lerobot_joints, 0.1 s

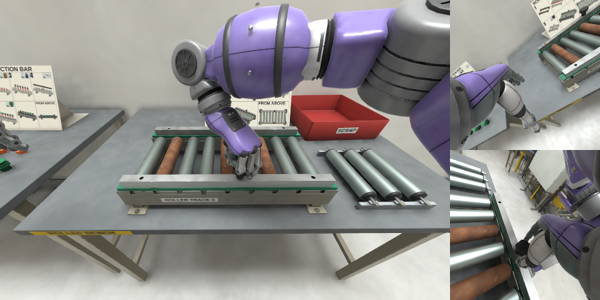R joints 145 8 -106 81 -52 115 27, 447 -34 951, 1 0 -100, -71 -70 0, 27, tips 15 17 124, 15 76 126, 6 43 74, -10 41 66. L joints 21 76 60 129 88 -103 27, 366 386 1031, 0 0 -100, -100 0 0, 96, tips 15 12 123, 21 -106 124, 4 -106 125, -13 -107 122. Torso joints 306. Base. Head 0 39. Camera 203 0 1199, 78 0 -63, 0 -100 0
{"right_j1.pos": 145.4, "right_j2.pos": 7.9, "right_j3.pos": -105.7, "right_j4.pos": 81.4, "right_j5.pos": -51.7, "right_j6.pos": 115.0, "right_j7.pos": 26.8, "right_grip.pos": 28, "right_thumb_x.pos": 15.2, "right_thumb_y.pos": 17.3, "right_thumb_z.pos": 124.5, "right_index_x.pos": 14.8, "right_index_y.pos": 76.0, "right_index_z.pos": 125.9, "right_middle_x.pos": 6.2, "right_middle_y.pos": 43.1, "right_middle_z.pos": 73.7, "right_ring_x.pos": -9.9, "right_ring_y.pos": 40.5, "right_ring_z.pos": 66.1, "left_j1.pos": 21.3, "left_j2.pos": 75.6, "left_j3.pos": 59.8, "left_j4.pos": 128.7, "left_j5.pos": 88.4, "left_j6.pos": -102.8, "left_j7.pos": 26.7, "left_grip.pos": 100, "left_thumb_x.pos": 15.0, "left_thumb_y.pos": 12.0, "left_thumb_z.pos": 123.1, "left_index_x.pos": 21.1, "left_index_y.pos": -105.7, "left_index_z.pos": 124.2, "left_middle_x.pos": 4.0, "left_middle_y.pos": -106.2, "left_middle_z.pos": 125.3, "left_ring_x.pos": -12.6, "left_ring_y.pos": -106.9, "left_ring_z.pos": 121.5, "t1.pos": 306.4, "forward.pos": 0.0, "left.pos": 0.0, "turn_left.pos": 0.0, "pan.pos": 0.0, "tilt.pos": 38.9}

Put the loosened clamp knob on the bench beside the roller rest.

{"right_j1.pos": 145.0, "right_j2.pos": 8.2, "right_j3.pos": -105.9, "right_j4.pos": 79.7, "right_j5.pos": -49.3, "right_j6.pos": 114.6, "right_j7.pos": 30.6, "right_grip.pos": 28, "right_thumb_x.pos": 15.4, "right_thumb_y.pos": 16.7, "right_thumb_z.pos": 124.5, "right_index_x.pos": 14.8, "right_index_y.pos": 75.6, "right_index_z.pos": 125.9, "right_middle_x.pos": 6.2, "right_middle_y.pos": 43.5, "right_middle_z.pos": 73.4, "right_ring_x.pos": -9.9, "right_ring_y.pos": 40.5, "right_ring_z.pos": 66.2, "left_j1.pos": 21.3, "left_j2.pos": 75.6, "left_j3.pos": 59.8, "left_j4.pos": 128.7, "left_j5.pos": 88.4, "left_j6.pos": -102.8, "left_j7.pos": 26.6, "left_grip.pos": 100, "left_thumb_x.pos": 15.0, "left_thumb_y.pos": 12.0, "left_thumb_z.pos": 123.1, "left_index_x.pos": 21.1, "left_index_y.pos": -105.7, "left_index_z.pos": 124.2, "left_middle_x.pos": 4.0, "left_middle_y.pos": -106.2, "left_middle_z.pos": 125.3, "left_ring_x.pos": -12.6, "left_ring_y.pos": -106.9, "left_ring_z.pos": 121.5, "t1.pos": 306.4, "forward.pos": 0.0, "left.pos": -0.1, "turn_left.pos": 0.0, "pan.pos": 0.0, "tilt.pos": 38.9}
